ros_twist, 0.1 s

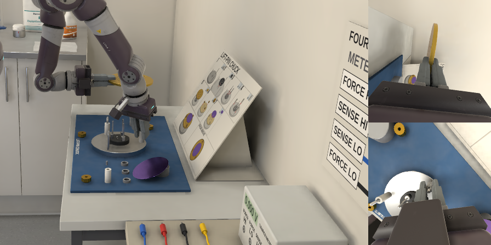R 544 -7 54, 19 29 -94, 83 -56 -1, 15. L 467 310 118, 99 15 -1, 1 0 100, 8. Base. Camera 384 -1461 642, 18 92 -35, 98 -16 8

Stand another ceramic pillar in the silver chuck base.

right_twist: {linear: {x: 0.003, y: 0.001, z: -0.003}, angular: {x: 0.00, y: 0.00, z: 0.00}}
right_gripper: {position: 0.028}
left_twist: {linear: {x: 0.003, y: 0.001, z: -0.002}, angular: {x: 0.00, y: 0.00, z: 0.00}}
left_gripper: {position: 0.000}
cmd_vel: {linear: {x: 0.000, y: 0.000}, angular: {z: 0.00}}
